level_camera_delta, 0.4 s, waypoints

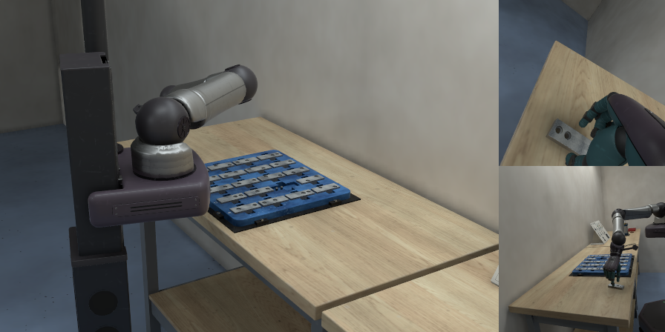R -271 782 2121, 0 100 0, -25 0 97, 26, tips 15 18 125, 15 75 126, 6 44 74, -10 40 66, -22 39 60. Base. Camera 810, 0 37 93, 100 0 0

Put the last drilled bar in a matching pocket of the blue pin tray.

R499517501500499500488t500509500i500490500m500499500r500500500l501499499 B500500500
